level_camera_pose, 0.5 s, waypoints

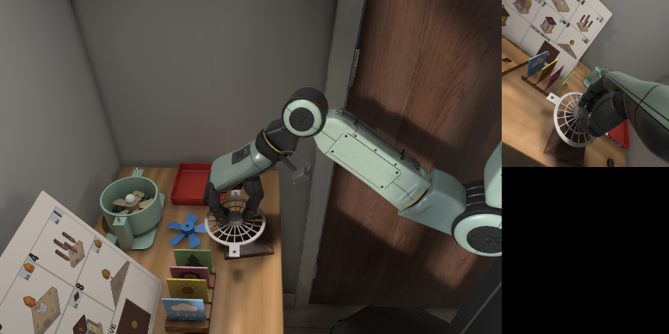R -34 563 511, -1 100 0, -100 -1 0, 23, tips 19 34 148, 31 76 150, 8 76 149, -14 51 70. Base. Camera 1426, 0 65 76, 100 0 0
R491641378499600500400499500023t500500500i500500500m500500500r500500500 B500500500

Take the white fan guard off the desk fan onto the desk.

R502643367500600500400500500009t502506499i499495499m500498499
